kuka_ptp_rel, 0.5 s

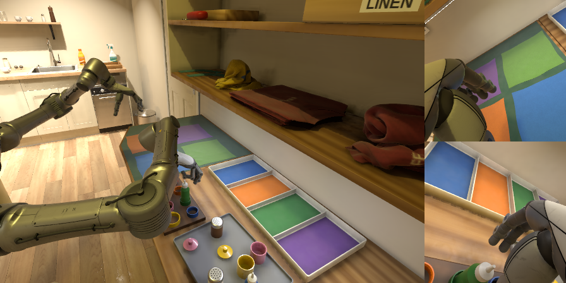R joints 83 55 -63 95 -121 96 -97, 675 -191 132, 0 0 -100, 87 -50 0, 59, tips 12 13 134, 26 88 136, 6 88 135, -11 43 71. L joints 74 62 -34 117 71 -103 61, 637 244 302, 0 0 -100, -100 0 0, 104, tips 9 10 133, 25 -112 135, 7 -113 135, -11 -113 131. Torso joints 581. Base. Camera 280 -839 699, 56 69 -46, 78 -62 2

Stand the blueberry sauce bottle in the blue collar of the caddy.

R: PTP_REL {A1 2.30, A2 0.33, A3 0.84, A4 -1.24, A5 1.73, A6 1.48, A7 -1.68}
